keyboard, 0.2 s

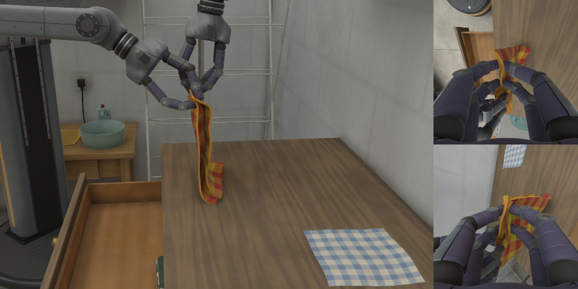R -48 301 1026, 80 60 -10, -59 75 -30, 2, tips 22 -8 176, 22 13 176, -22 10 176, -22 -11 176. L -42 296 1114, -16 98 -7, 98 17 10, 1, tips 22 1 175, 22 -19 176, -22 -18 177, -22 3 176. Camera 1314, 1 38 93, 100 -1 0

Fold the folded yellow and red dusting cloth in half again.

R> a12 f11 s1 e1 j2 x2 L> a12 f11 s2 x1
